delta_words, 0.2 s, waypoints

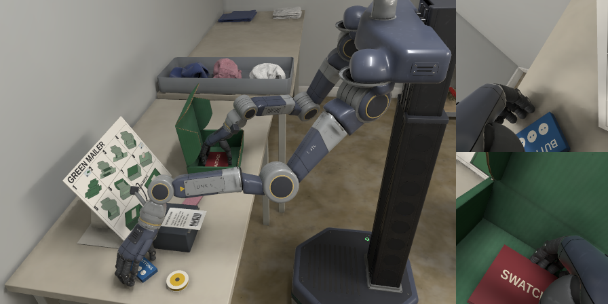R -104 793 1121, -2 99 -12, -99 0 12, 80, tips 16 -1 124, 21 93 125, 5 94 125, -13 93 121, -27 89 109. L -305 796 655, 0 100 -1, 70 0 72, 74, tips 15 -2 125, 21 -91 125, 4 -91 125, -13 -92 122, -28 -94 108. Base. Camera 812, -4 56 83, 100 8 0

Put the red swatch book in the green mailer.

R down 1 tipaway 0 close 1t500499500i500501500m500501500r500501500l500501500 L right 0 close 8t500497500i500505500m500505500r500505500l500503501 B500500500
